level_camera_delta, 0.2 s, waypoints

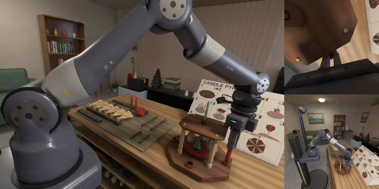R 338 293 424, 0 100 0, 79 0 62, 13. Base. Camera 1287, 2 30 95, 100 -7 0

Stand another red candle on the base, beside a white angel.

R500508500500500500497 B500500500
